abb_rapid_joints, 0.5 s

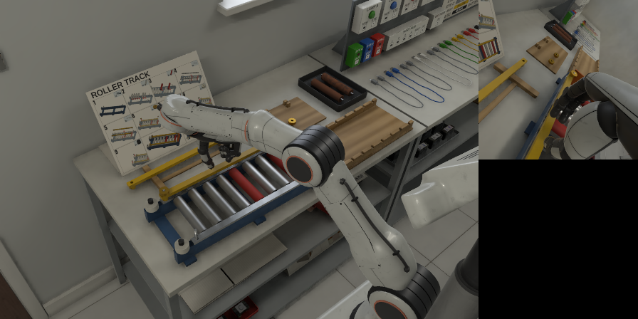R joints -14 41 68 -67 98 79, 726 25 130, -2 0 -100, 6 -100 0, 37, tips 22 37 176, 34 95 178, 9 96 178, -14 57 94, -31 55 84. Torso joints 455. Base. Camera -122 564 1106, 58 -42 -70, -59 -81 0
MoveAbsJ [-13.6,40.6,68.3,-66.5,98.5,78.6], vmax, fine, tool0;
g_MoveTo 37.4;
Set_thumb [21.6,37.0,176.5];
Set_index [34.1,95.5,177.6];
Set_middle [9.1,95.8,177.7];
Set_ring [-14.0,56.7,93.9];
Set_little [-30.6,55.3,84.2];
Set_torso [455.0];
Set_base [0.0,0.0,0.0];

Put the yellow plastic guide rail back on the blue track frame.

MoveAbsJ [-8.1,40.1,72.3,-48.2,50.3,47.8], vmax, fine, tool0;
Set_thumb [21.3,36.4,176.5];
Set_index [34.1,96.0,177.4];
Set_ring [-14.0,56.7,94.0];
Set_little [-29.7,55.4,84.0];
Set_base [-0.1,0.1,0.0];
